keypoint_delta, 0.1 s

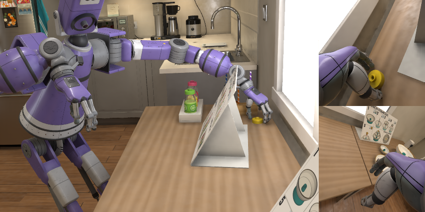R -236 322 967, 0 100 1, 65 1 -76, 67, tips 15 6 125, 24 88 126, 7 88 125, -10 40 66. L 402 529 1511, 8 99 7, -69 0 72, 64, tips 15 -7 124, 24 -86 126, 6 -86 125, -10 -40 66. Base. Camera 548, -2 28 96, 100 6 0

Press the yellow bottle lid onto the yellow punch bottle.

R500500500497500504502500497t500500500i500500500r500500500 L501502500503499497497499503t500500500i500500500m500500500r500500499 B500500500
